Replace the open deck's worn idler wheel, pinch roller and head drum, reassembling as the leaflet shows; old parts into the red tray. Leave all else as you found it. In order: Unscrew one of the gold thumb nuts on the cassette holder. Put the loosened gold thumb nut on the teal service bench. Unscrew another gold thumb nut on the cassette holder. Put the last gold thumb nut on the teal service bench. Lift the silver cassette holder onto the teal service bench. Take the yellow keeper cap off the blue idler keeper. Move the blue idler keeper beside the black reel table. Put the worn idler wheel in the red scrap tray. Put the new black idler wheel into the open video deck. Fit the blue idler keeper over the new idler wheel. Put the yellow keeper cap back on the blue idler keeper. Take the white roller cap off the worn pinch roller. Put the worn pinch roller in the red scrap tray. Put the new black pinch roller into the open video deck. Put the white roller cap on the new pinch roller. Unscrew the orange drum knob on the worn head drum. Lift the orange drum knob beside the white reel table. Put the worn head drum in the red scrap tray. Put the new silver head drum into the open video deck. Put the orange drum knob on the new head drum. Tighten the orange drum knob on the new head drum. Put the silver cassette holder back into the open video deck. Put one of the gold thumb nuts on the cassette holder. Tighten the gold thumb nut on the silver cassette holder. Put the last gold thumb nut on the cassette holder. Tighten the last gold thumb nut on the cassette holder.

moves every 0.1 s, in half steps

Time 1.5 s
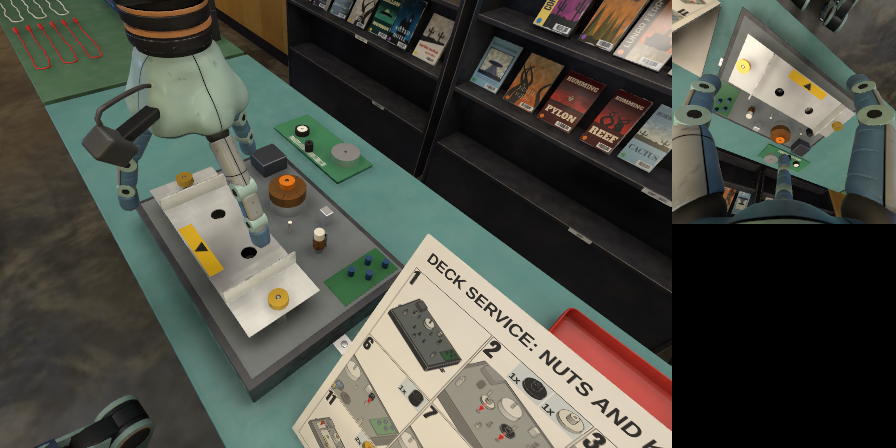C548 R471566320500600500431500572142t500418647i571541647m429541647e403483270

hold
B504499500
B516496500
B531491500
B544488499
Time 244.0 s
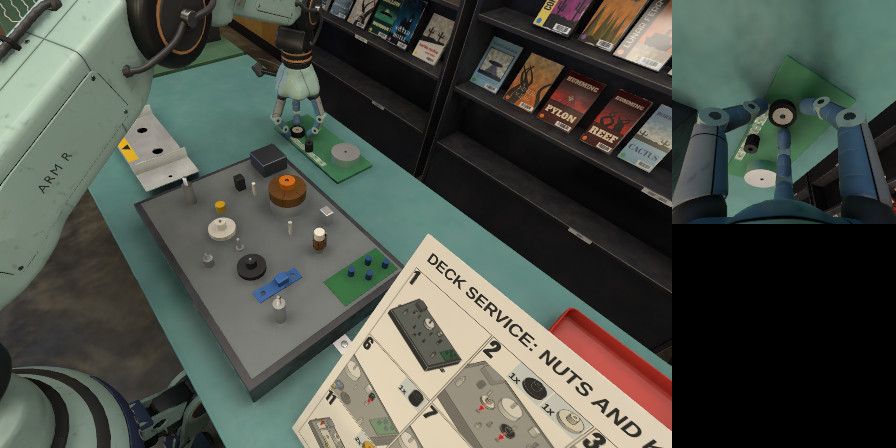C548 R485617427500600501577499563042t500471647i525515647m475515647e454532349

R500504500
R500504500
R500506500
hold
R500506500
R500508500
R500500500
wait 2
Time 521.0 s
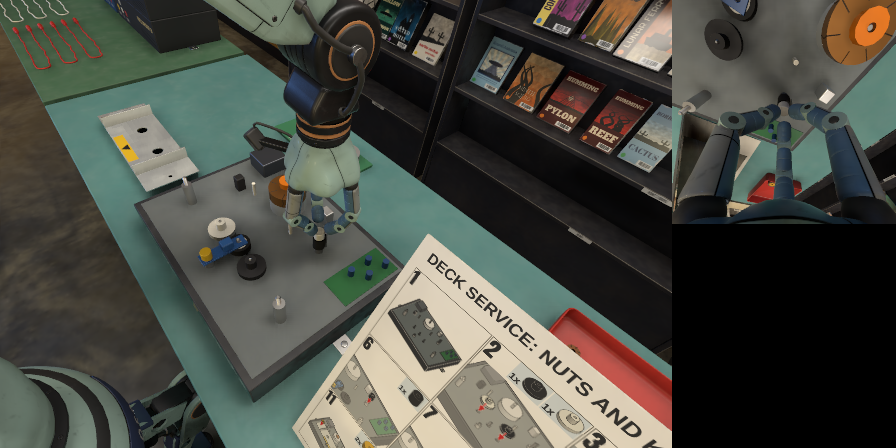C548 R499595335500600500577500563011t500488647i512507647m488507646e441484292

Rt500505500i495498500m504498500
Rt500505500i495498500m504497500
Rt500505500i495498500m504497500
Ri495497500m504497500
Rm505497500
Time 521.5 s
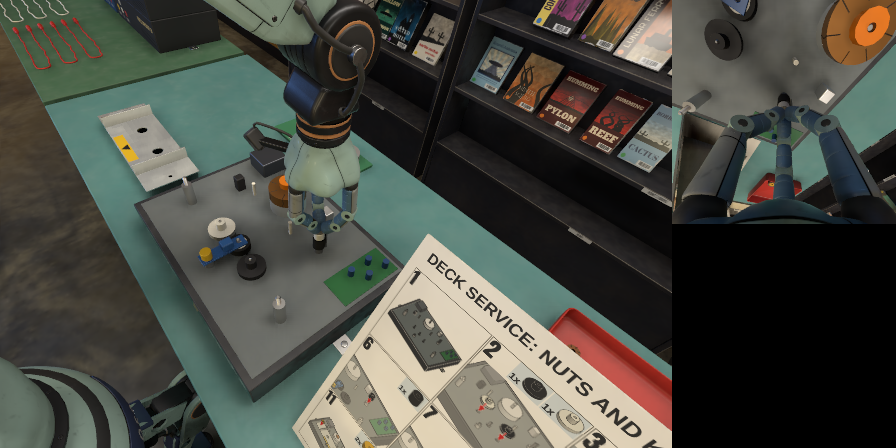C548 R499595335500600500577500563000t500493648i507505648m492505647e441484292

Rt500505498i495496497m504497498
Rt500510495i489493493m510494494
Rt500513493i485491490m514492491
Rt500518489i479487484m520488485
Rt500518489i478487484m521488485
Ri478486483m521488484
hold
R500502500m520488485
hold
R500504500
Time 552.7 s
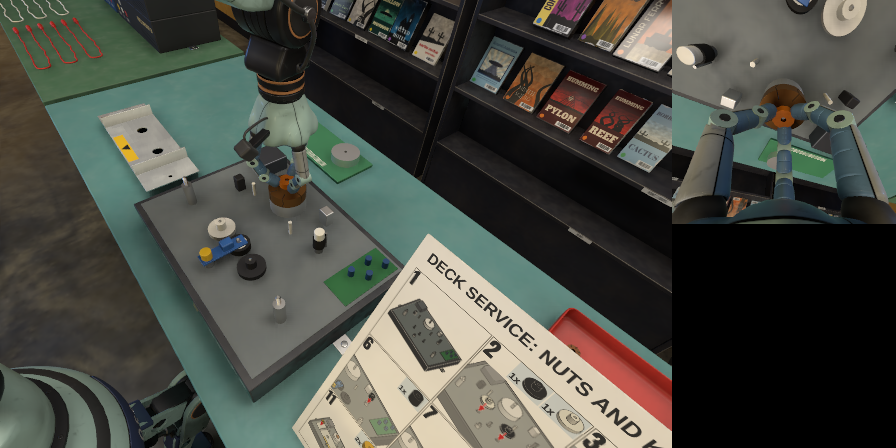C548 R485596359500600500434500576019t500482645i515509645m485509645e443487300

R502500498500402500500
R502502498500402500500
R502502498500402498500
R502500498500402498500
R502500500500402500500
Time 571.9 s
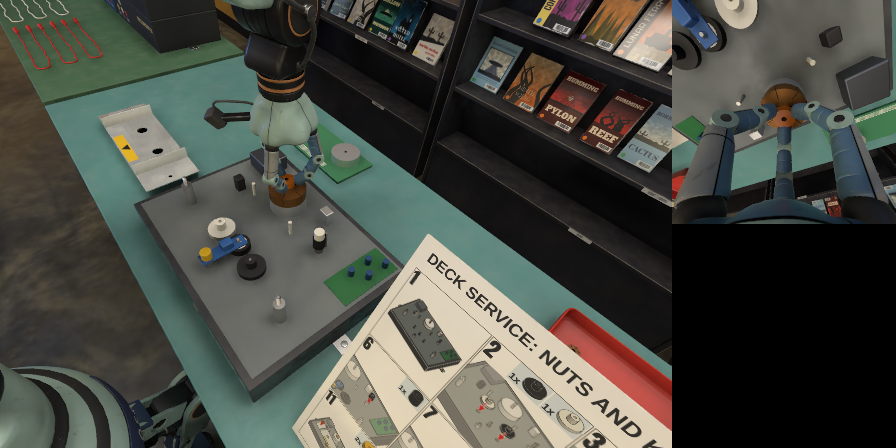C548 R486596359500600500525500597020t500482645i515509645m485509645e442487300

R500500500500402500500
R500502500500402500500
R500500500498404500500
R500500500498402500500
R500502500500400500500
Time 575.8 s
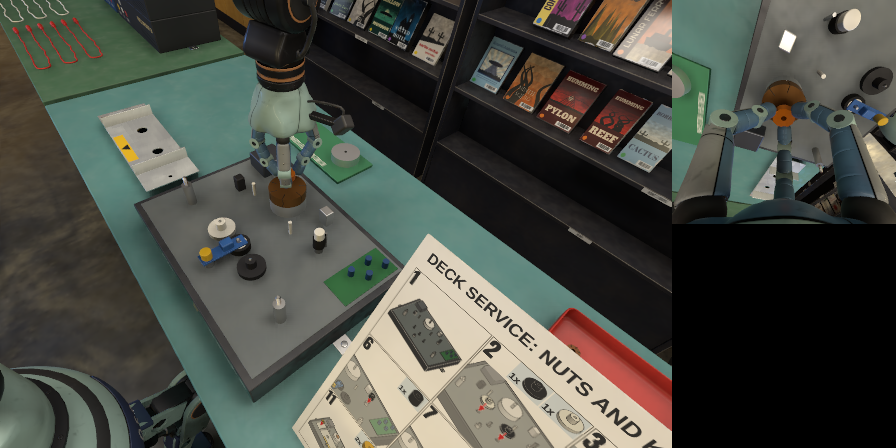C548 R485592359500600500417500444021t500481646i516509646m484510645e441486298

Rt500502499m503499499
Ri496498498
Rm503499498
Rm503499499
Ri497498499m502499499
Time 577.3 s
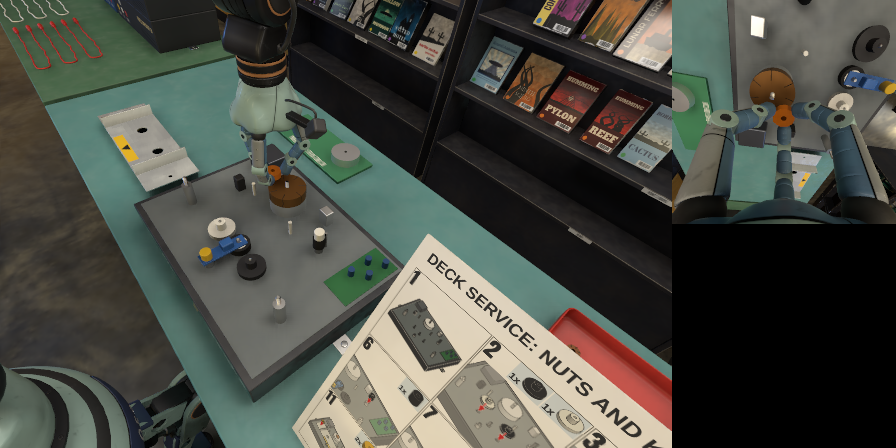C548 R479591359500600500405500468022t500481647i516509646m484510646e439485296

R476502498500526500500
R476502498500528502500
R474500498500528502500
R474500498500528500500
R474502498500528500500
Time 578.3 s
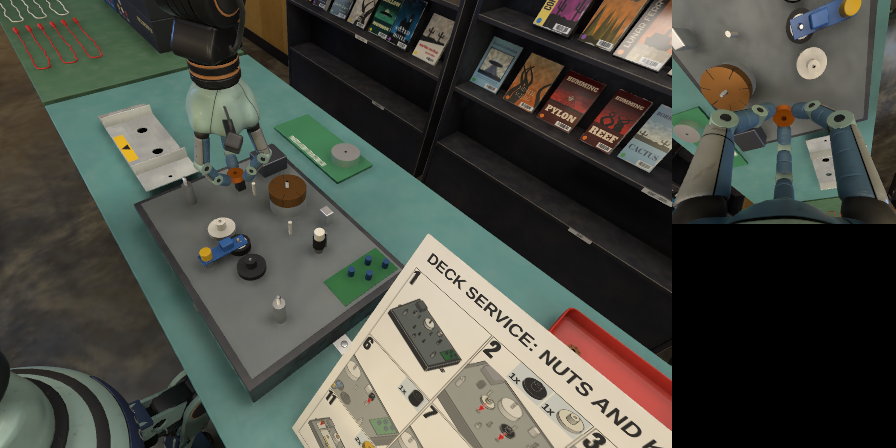C548 R465592357500600500402500519022t500481647i516509646m484510646e435483291

R476508498500522500500
R480512499500520500500
R486518499500518502500
R490524499500514502500
R496526500500510500500
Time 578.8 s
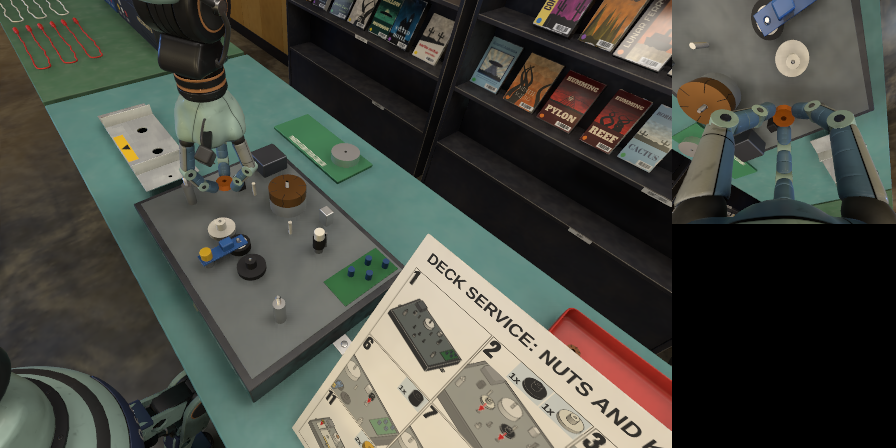C548 R461597357500600500406500535022t500481647i516509646m484510646e434483291

R498524500
R500524500
R500524500
R500522500
R498518500
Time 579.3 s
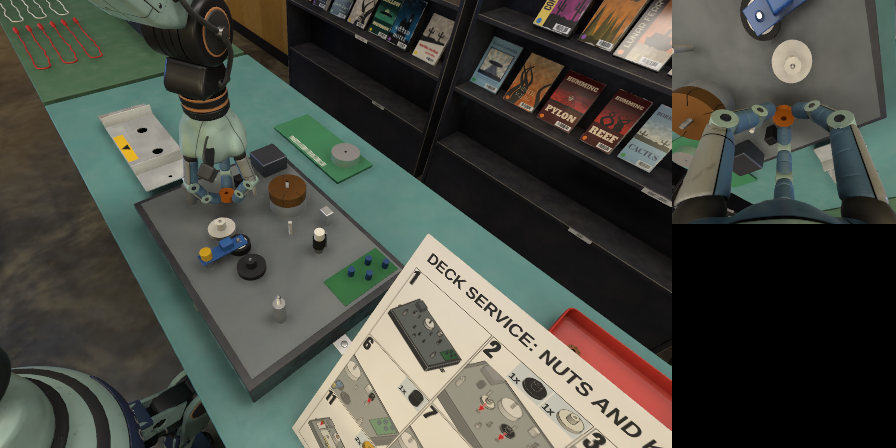C548 R461603357500600500407500536022t500481647i516509646m484510646e436484295

R498514500
R500512500
R502510498
R502506500
hold
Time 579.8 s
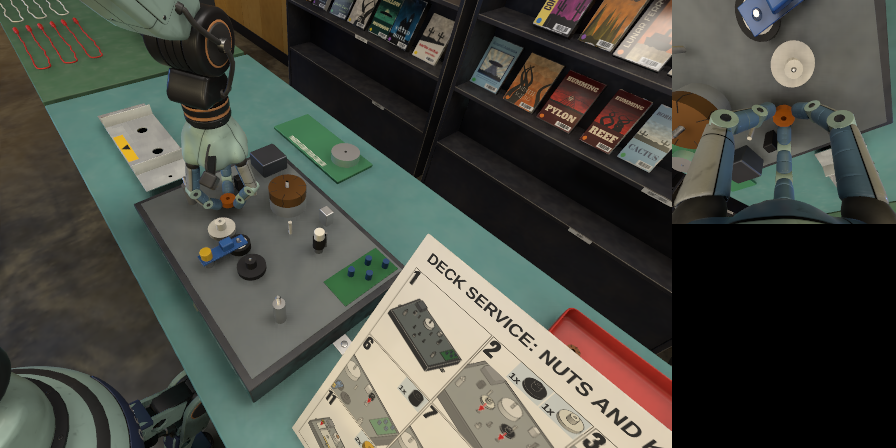C548 R461606357500600500407500536022t500481647i516509646m484510646e437485297

R500500500
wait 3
R500502500
R500504500
hold
R498502500
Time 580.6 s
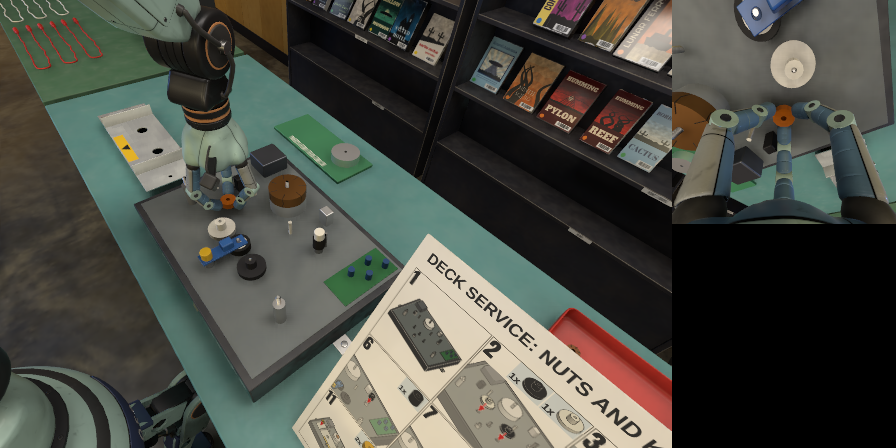C548 R461606357500600500407500536022t500481647i516509646m484510646e437485297

R498502500
R500504500
hold
R500502498
R500502498
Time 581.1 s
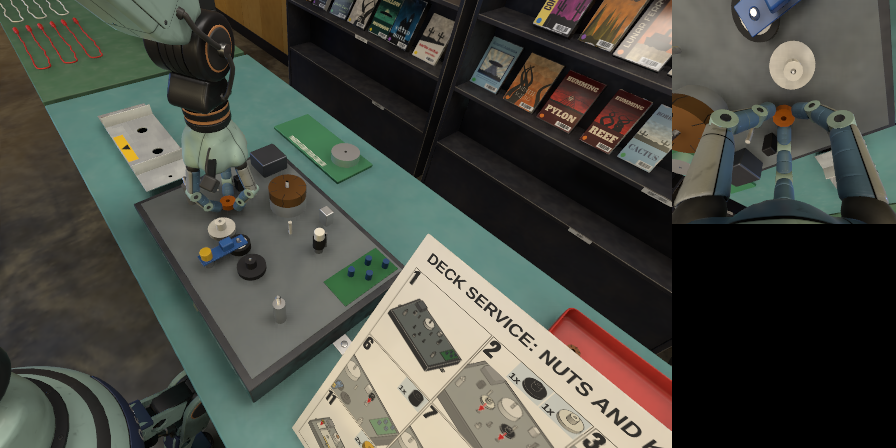C548 R461607357500600500407500536022t500481647i516509646m484510646e437485298

R500502500
R500504500
hold
R500500500
Rt500503498i496498498
hold
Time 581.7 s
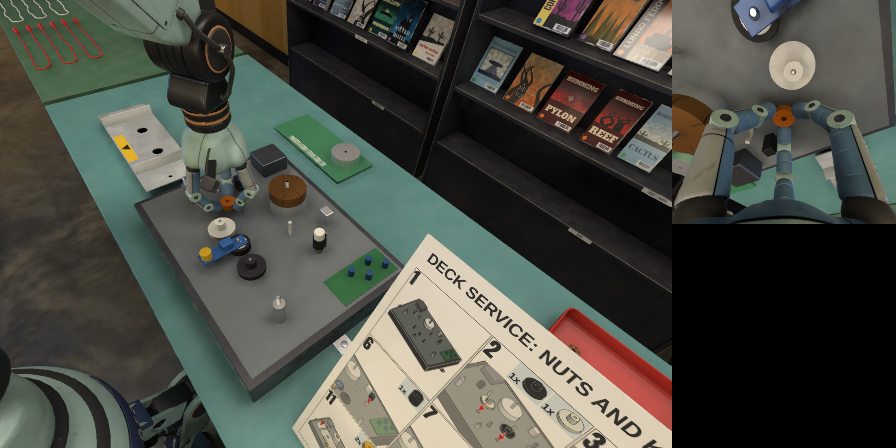C548 R461607357500600500407500536022t500481646i516509646m484510646e437485298

hold
hold
hold
Rt500502499i497498499
Rt500501500i499499500m501500500
Rt500499500i501501500m499501500
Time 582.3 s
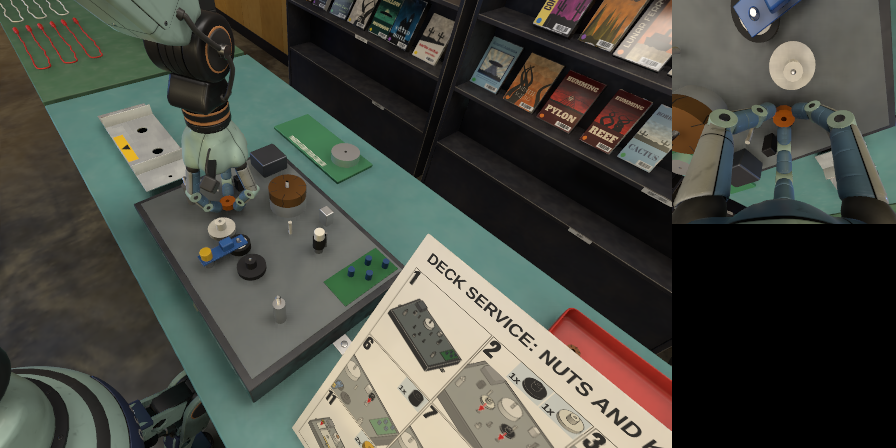C548 R461607357500600500407500536022t500481646i516510646m483510646e437485298

Rt500497500i503502500m497502500
hold
hold
Rt500498500i502501500
Rm499500501
Rt500498501i502501501m498501501
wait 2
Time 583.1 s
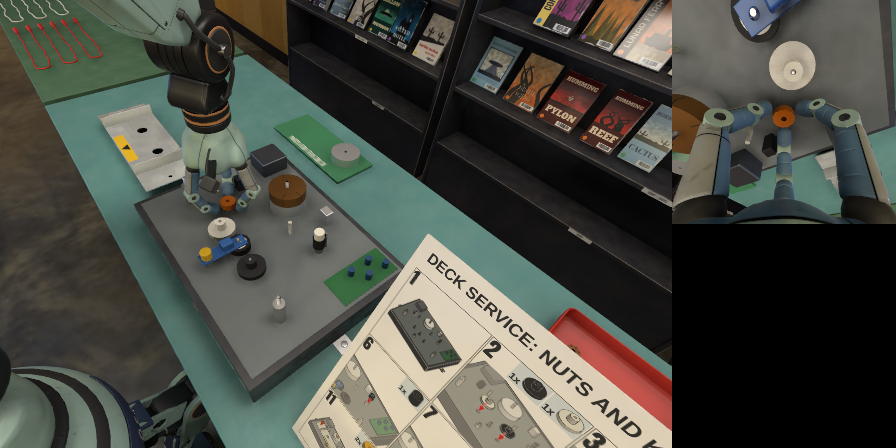C548 R461607357500600500407500536032t500476647i521512647m479512646e437485298

R500492500
R502484500
R502474500
R502468502
R500460502
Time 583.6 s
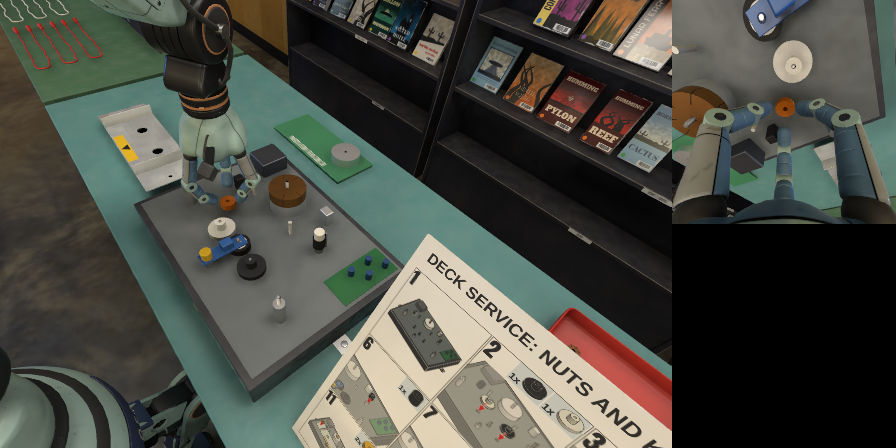C548 R461601357500600500407500536033t500476647i521512647m479512646e436484295

R500460500500502500500
R498470500500508500500
R498484500500514500500i501500500
R500490500500518500500
R500486500500522500500t500497500i503501500m497501500
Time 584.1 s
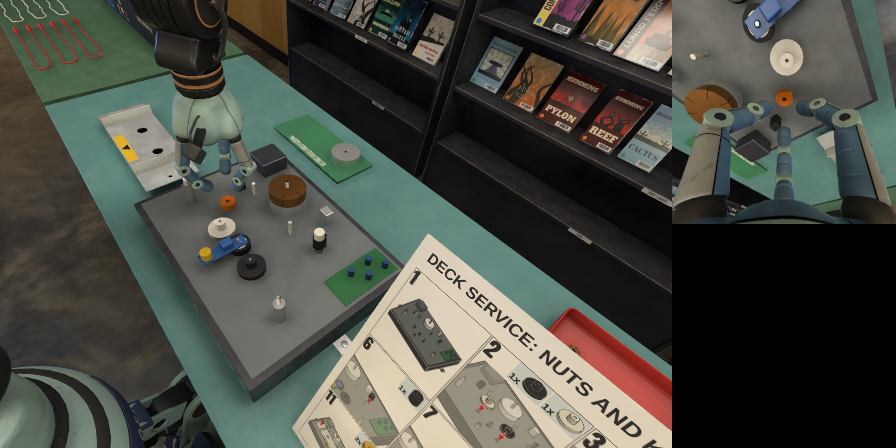C548 R461594357500600500411500546033t500475647i521512647m479512646e434482290

R502484500500524500500
R506486502500526500500t500495500i504502500m496502500
R510488501498528500500t500497500
R514488501498530500500t500496500i504503500m496503500
R516492503500530500500i503502500m497502500
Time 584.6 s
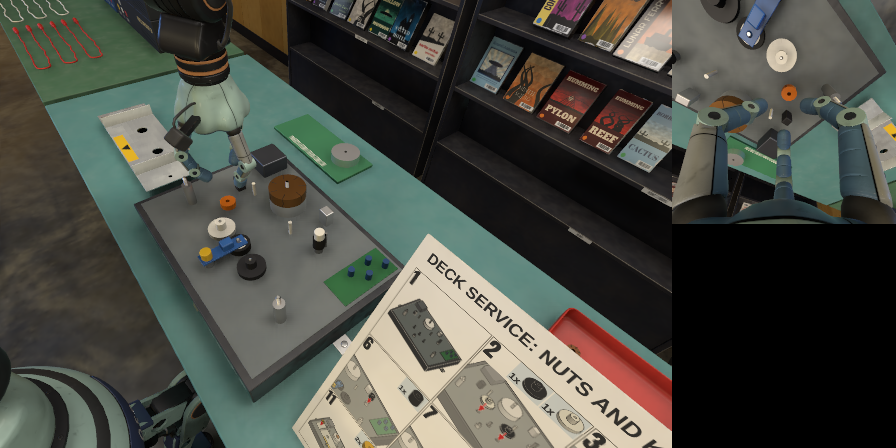C548 R463591357500600500426500567045t500470647i526515647m474515647e434482289

R516496503500532500500t500496500i504503500m496503500
R516500503500534500500t500497500
R518502503500534500500t500495500i504502500m496502500
R518502503500534500500
R518500503500536500500t500495500i504502500m496502500
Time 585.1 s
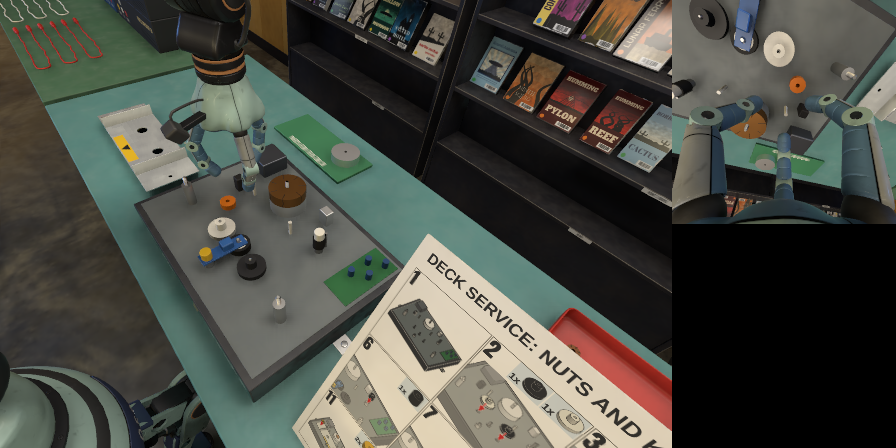C548 R468591358500600500451500587056t500464647i531518647m469518647e435483291

R518500503500536500500
R518500501500536500500t500496500i504502500m496503500
R518500501500538500500i503502500m497502500
R518500503500538500500t500496500i504503500m496502500
R518500503500538498500
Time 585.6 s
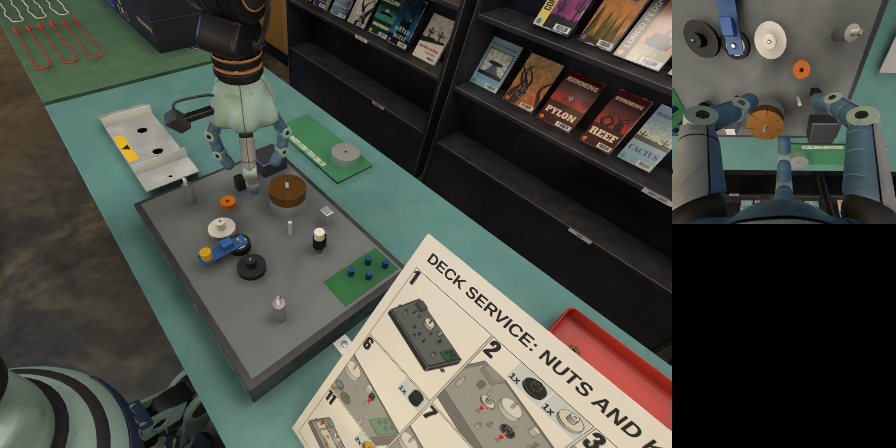C548 R473591358500600500485500599067t500458647i536521647m464521647e436484293

R516500501500536498500t500496500i504502500m496502500
R516500501500538500500
R518500501500538500500
R518500503500536500500t500499500
R516500503500536500500
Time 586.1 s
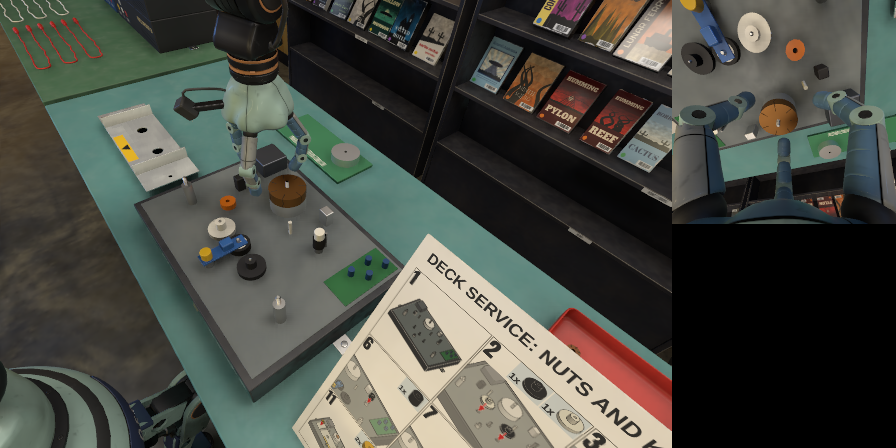C548 R478591359500600500520501598074t500455647i539522647m461522647e438484295

R516500501500536500500
R518500501500534500500
R518500503500534500500
R516502503500532498500
R516504501500530498500
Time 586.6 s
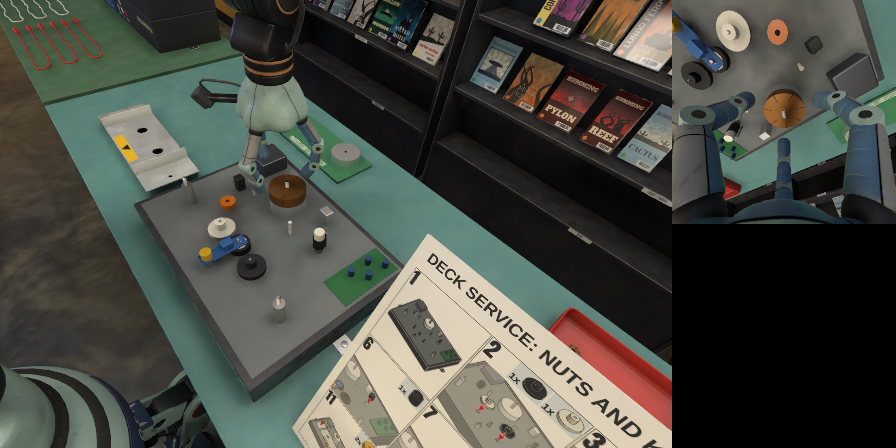C548 R482591359500600499550501586074t500455647i539522647m461522647e440485297

R518504501502530500500
R516508501502528500500
R512512501500526500500
R506514500500524500500
R502514500500524500500
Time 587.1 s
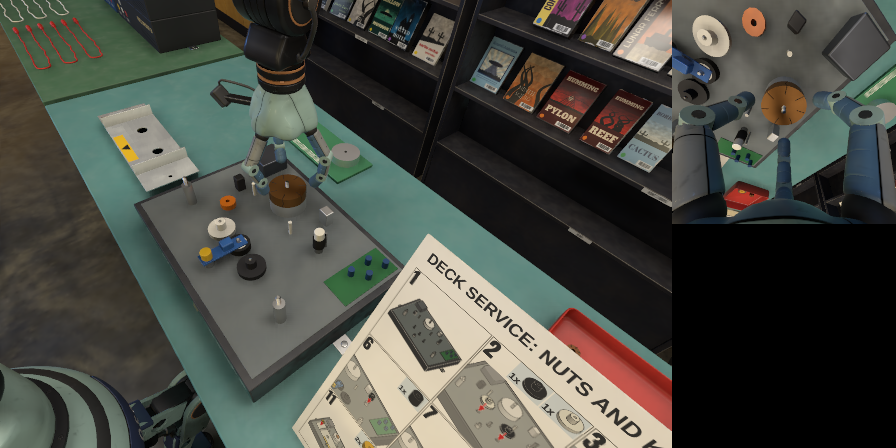C548 R485594359500600500570500571074t500455647i539522647m461522647e442486299

R500510500500520500500
R502506500500516500500
R502502500500510500500
R500500500
hold
hold
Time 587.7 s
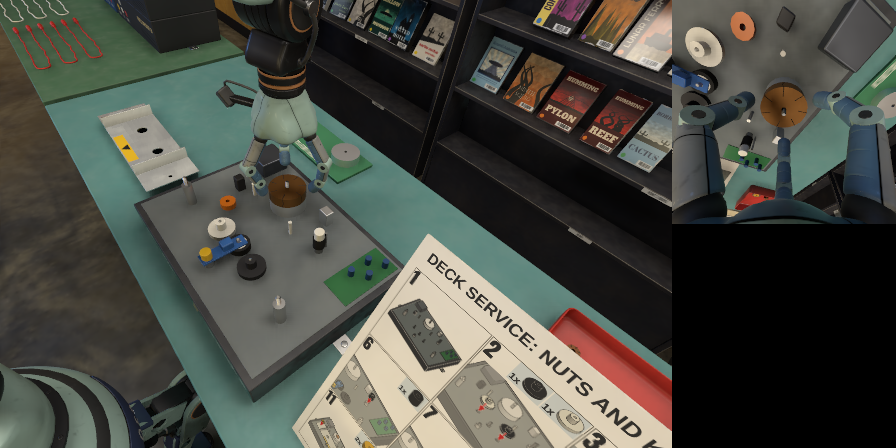C548 R486595359500600500577500564074t500455647i539522647m461522647e442487299

R500510502
R500520504t500501500i498499500m501499500
R500524502i499500500
R500522500i499499500
R500516498t500505499i494497499m506497499
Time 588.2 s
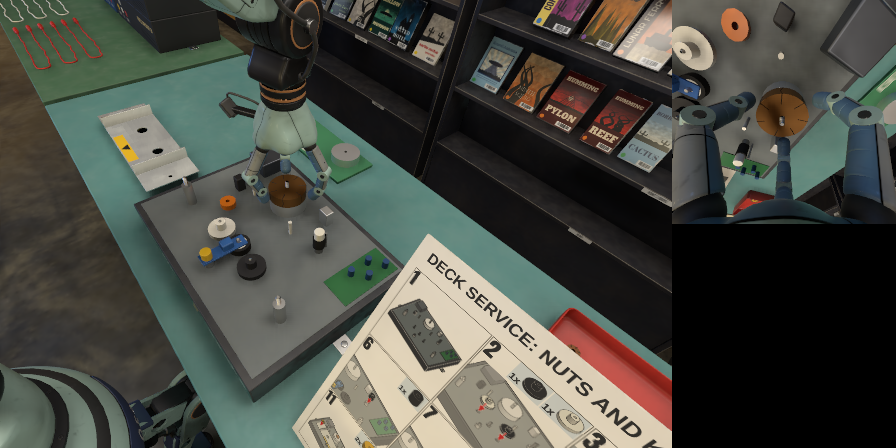C548 R486600360500600500577500564072t500456647i538522647m462522647e444488302

R500512498t500501500i499499500m501500500
R500508500
Ri502501500
hold
Rt500501500i499499500m501499500
Rt500505499i494497499m506497499
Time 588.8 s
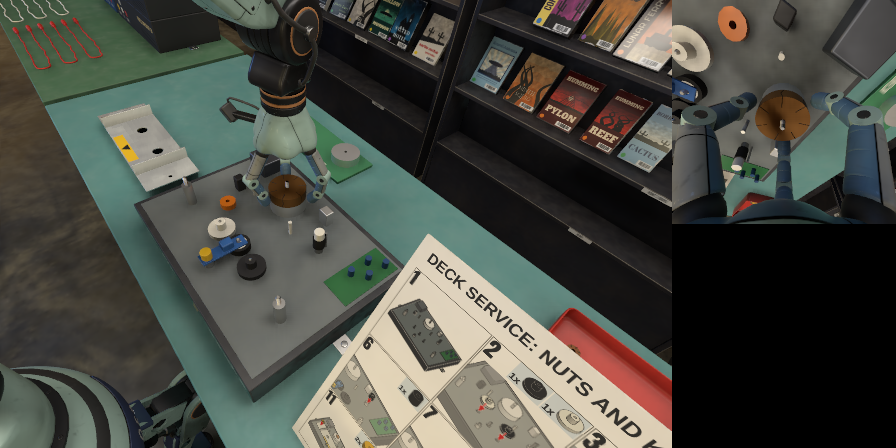C548 R486601360500600500577500564069t500457647i536521647m463521647e444488302

Rt500501500i499500500m501500500
Rt500504499i495497499m505497499
Rt500501500i499500500m500499500
Rt500504499i495497499m505497499
Rt500507499i492495498m509495498
Rt500509498i490494497m511494497
hold
Ri491495498m509494498
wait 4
R500498500
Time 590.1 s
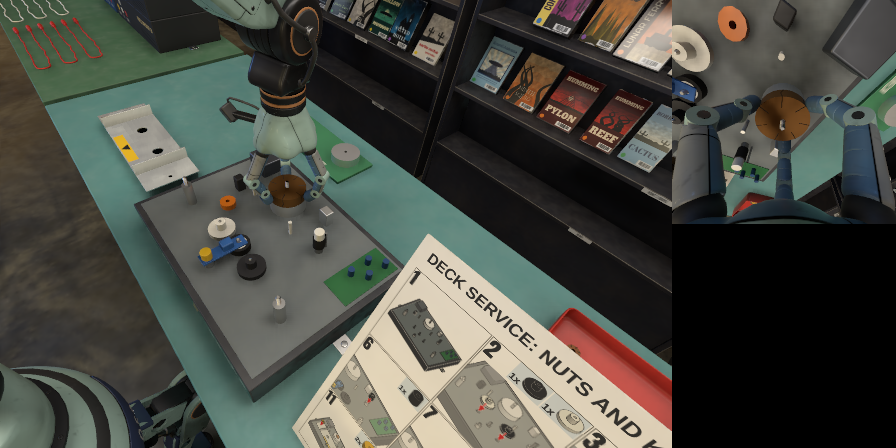C548 R486601360500600500577500564057t500462646i531518646m469519646e444488302

R500494500
R500492500
R500490500
R500490500
R500488500
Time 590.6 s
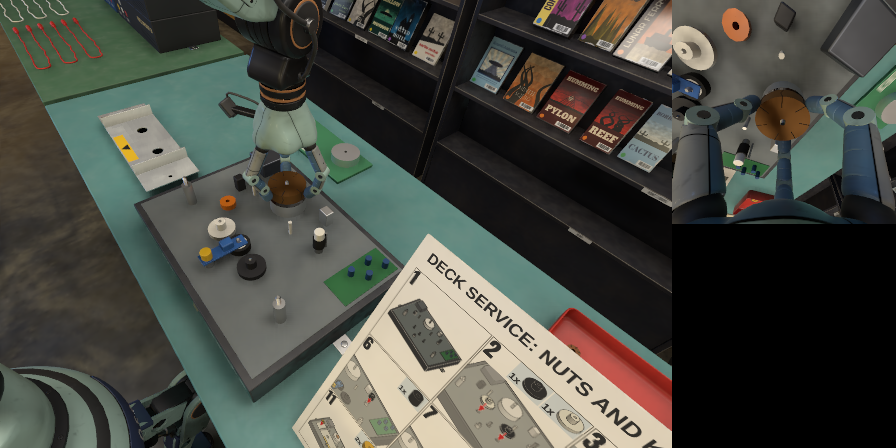C548 R486599360500600500577500564057t500462646i531518646m469519646e444488301

R500486500
R500486500
R500488500
R500488500
R500488500
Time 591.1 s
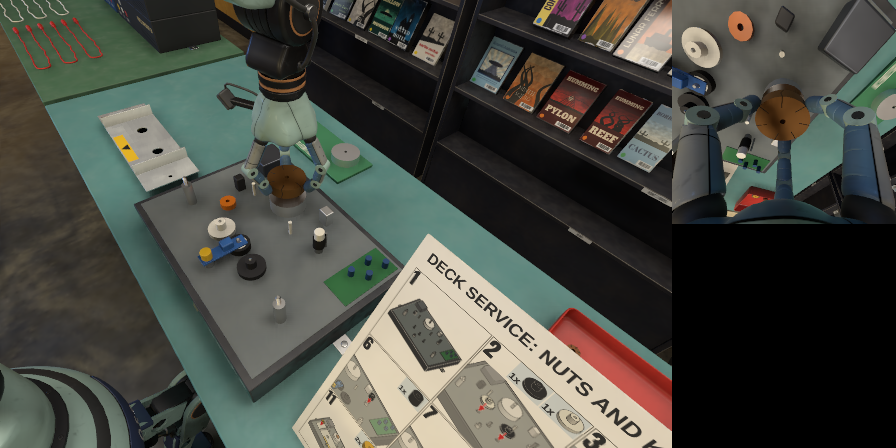C548 R486596360500600500577500564057t500462646i531518646m469519646e443487300

R500488500
R500490500
R500488500
R500488500
R500488502
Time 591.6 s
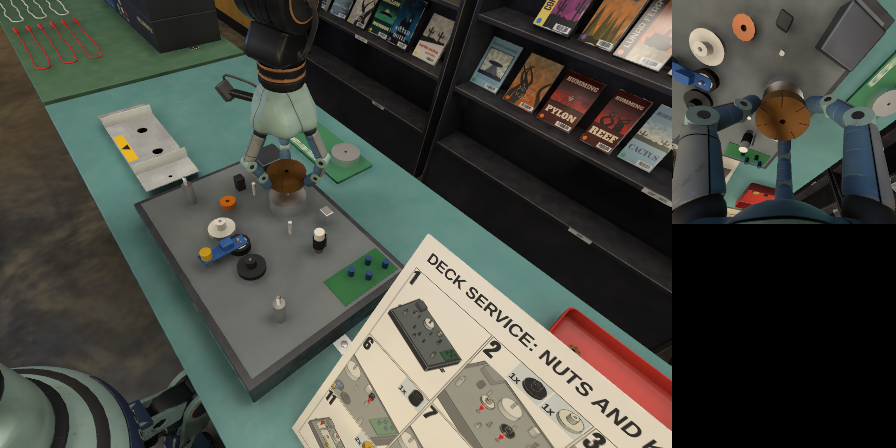C548 R486593360500600500577500564057t500462646i531518646m469519646e442486299

R500492502m509493498
R500496500
hold
hold
R500496500
R502492500
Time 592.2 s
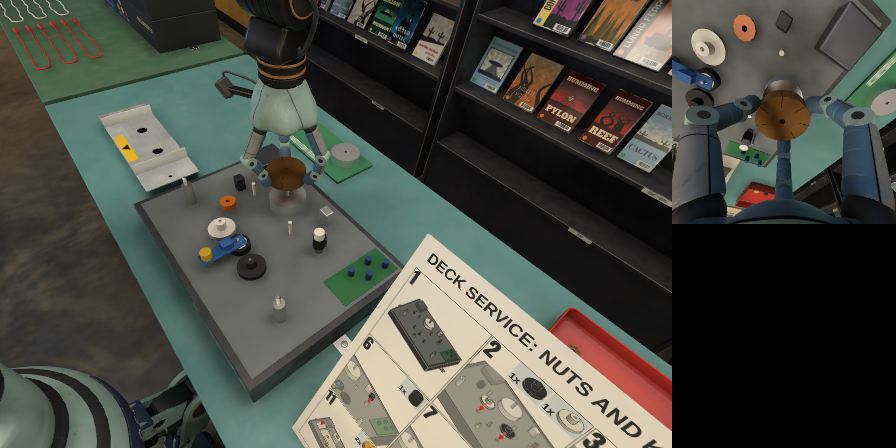C548 R486592360500600500577500564057t500462646i530518646m468518646e442486298

R506486500
R512484497
R520488495500502500500
R530494492500504498500
R538496491500504498500
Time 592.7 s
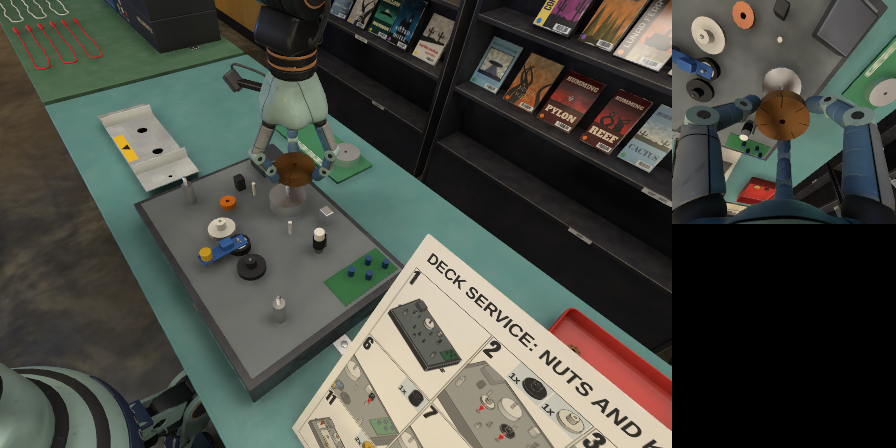C548 R490589359500600500578500563057t500462646i530518646m468518646e442486298

R545496489500506498500
R551498487500506498500
R557498484500508498500
R561498482500508498500
R567498479502508496500
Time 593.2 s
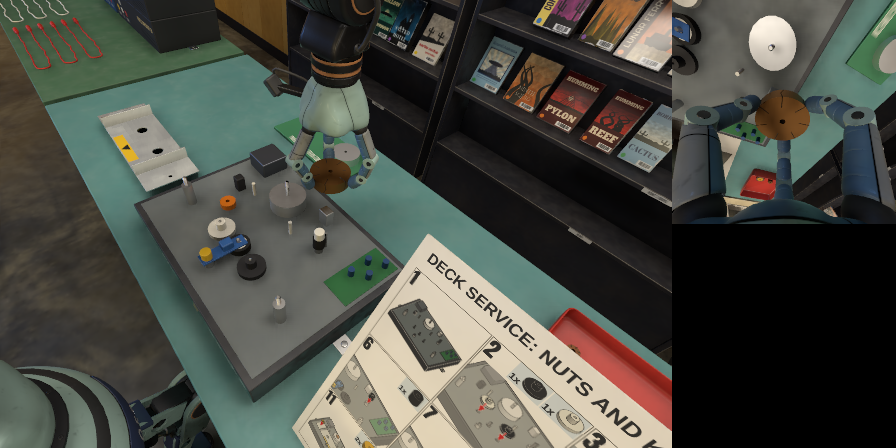C548 R504588355501600500582499557057t500462646i530518646m468518646e447488300

R569498479502510496500
R567498477502512496500
R567498475500510496500i493494498m510493497
R566498471500510496500
R566500469502512496500
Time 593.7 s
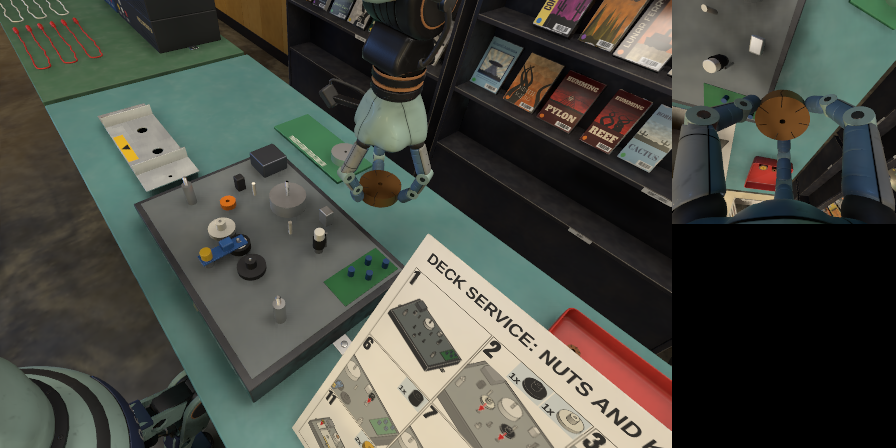C548 R523588348504600501587496549057t500462646i531517646m468518646e455492301

R564502468502512496500
R560504466500510496500
R560504464500510496500
R558504462502512496500
R555504458502512496500
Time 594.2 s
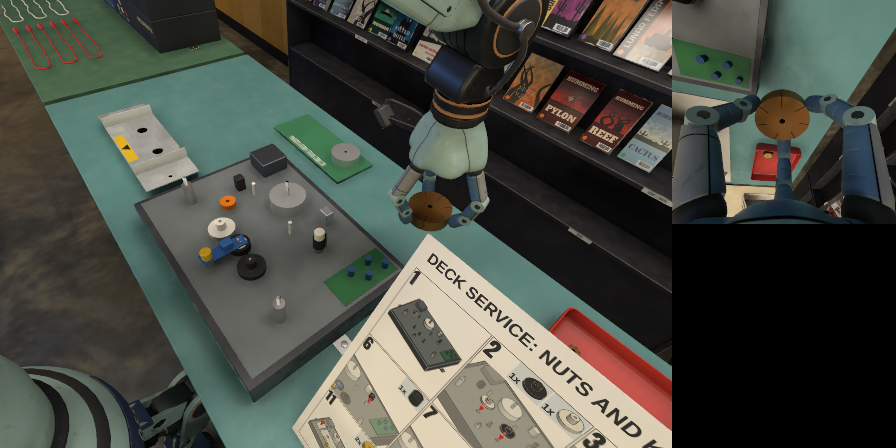C548 R540589339507600502592493539057t500462646i531517646m469518646e463496301

R551506456500512496500
R553506454500512496500
R551506454500510496500
R551504452502510496500
R549504453502510496500
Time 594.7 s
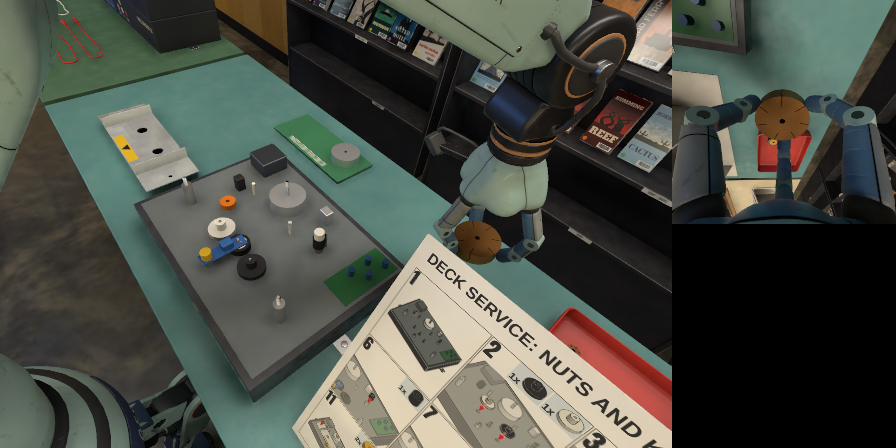C548 R554590326510599502595490530057t500462646i531517646m469518646e470500298

R549504451500510496500
R551506452500510496500
R551508454500510498500
R551508452500510498500
R553506450502508496500
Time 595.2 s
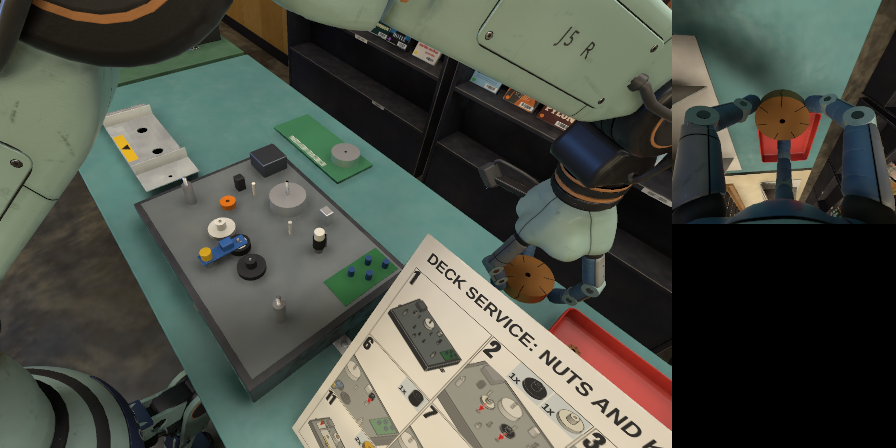C548 R568592313512599501597488520057t500462646i531517646m469518646e479505294

R553504450502506496500
R551504452500506498500
R551506450500506498500
R551508450
R549508453i492496498m509492497
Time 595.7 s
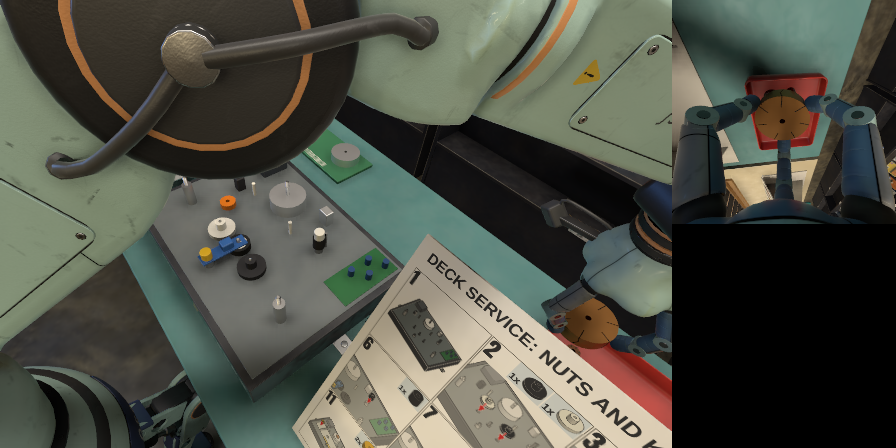C548 R582594299514599501598486515057t500462646i531517646m469518646e489514289

R549508453
R549514453
R545522457
R538534465
R527542478
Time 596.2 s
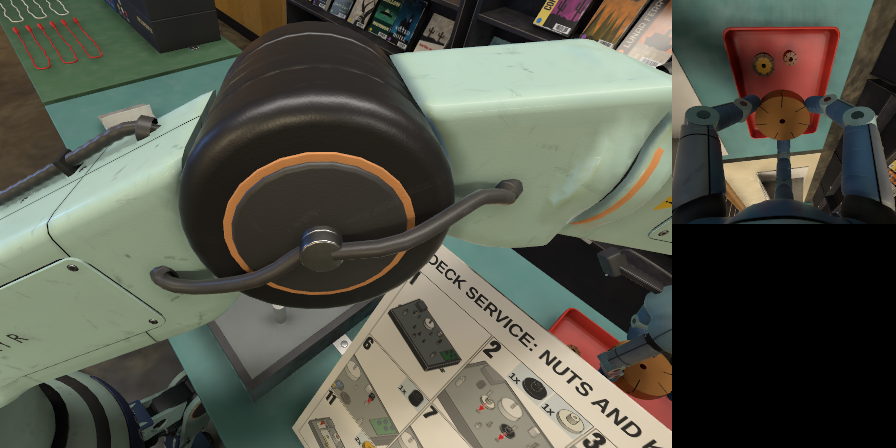C548 R595599288514599501598486515057t500462646i530518646m468518646e500527283

R517546487
R508542495
R504538500
R500534500
R498528500
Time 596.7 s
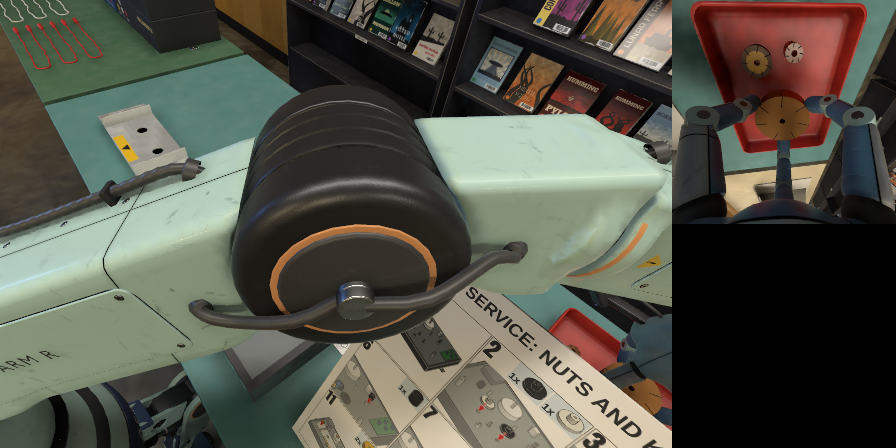C548 R597610286514599501598486515057t500462646i530518646m468518646e503533282

R498520500
R500512500
R500508500
hold
hold
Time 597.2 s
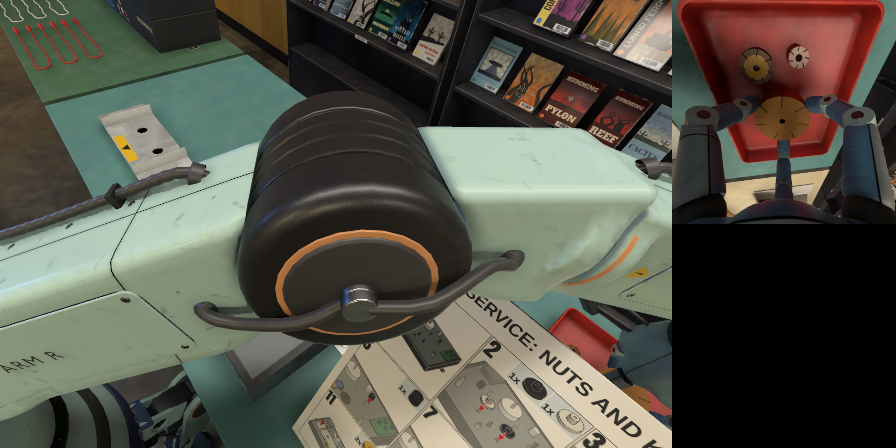C548 R597614286514599501598486515057t500462646i530518646m468518646e503534282

hold
R500500498t500508499i493494498m510493496
R500504498
R500506500
R500506500
R500504500t500509498i492496498m508494497
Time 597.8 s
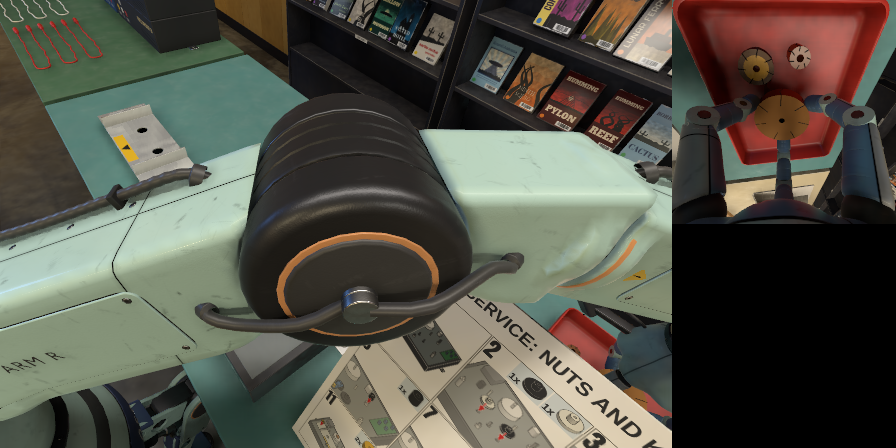C548 R597615286514599501598486515057t500461647i531516646m469517646e503534282

R498504500
R498504500
hold
R500502498
R500504498
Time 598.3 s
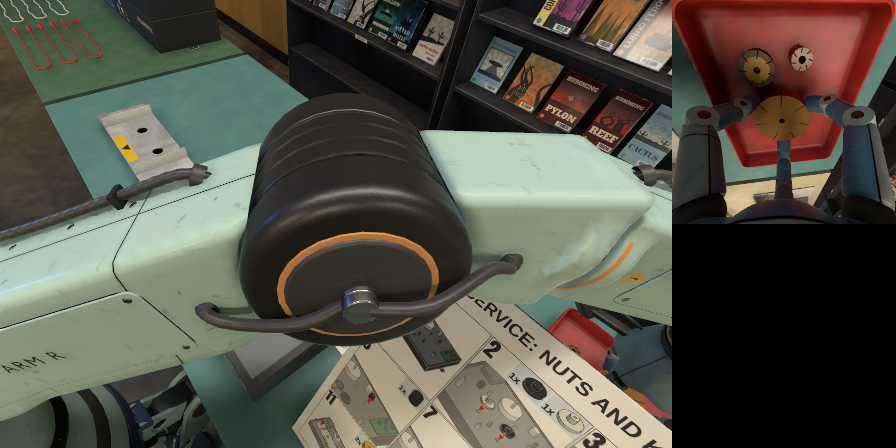C548 R597616286514599501598486515057t500461647i531517646m469518646e503534282

R500504500
R500504500
hold
R500504500
hold
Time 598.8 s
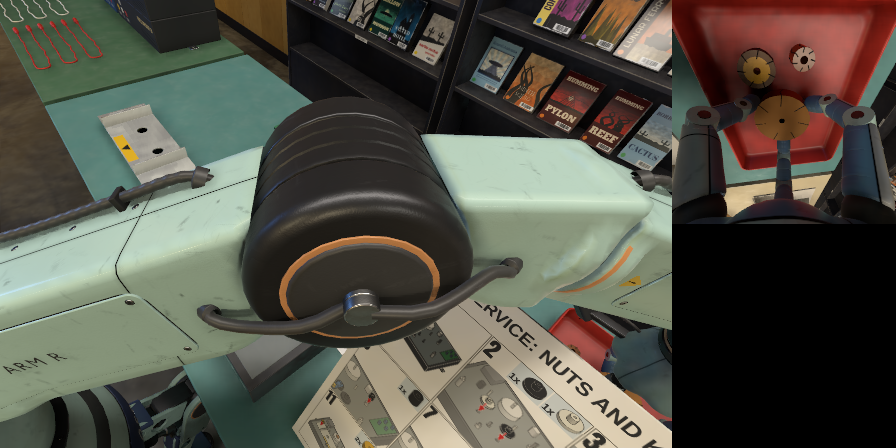C548 R597617286514599501598486515057t500461647i531517646m469518646e503535282

R500504500
R500504500
R500504500
R500500500
hold
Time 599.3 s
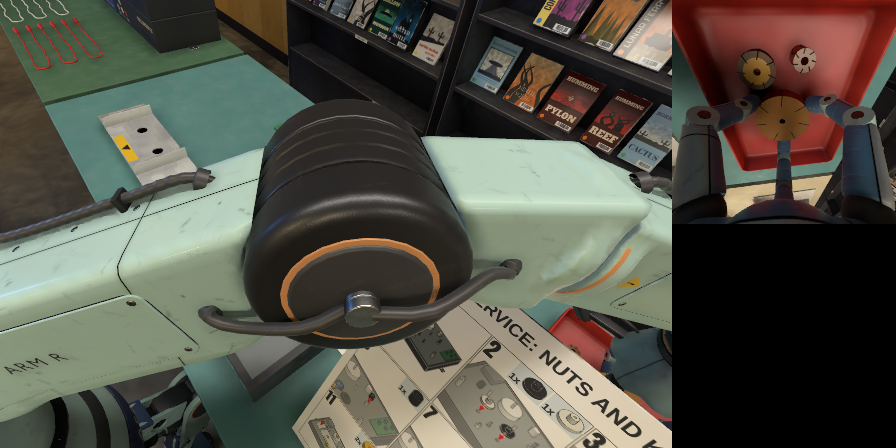C548 R597618286514599501598486515057t500462646i530517646m469518646e503535282

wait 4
Rt500504499i496497499m504496499
Rt500501500i499500500m501500500
Rt500498500i502501500m498501500
Rt500497500i503501500m498501500
Ri502501500
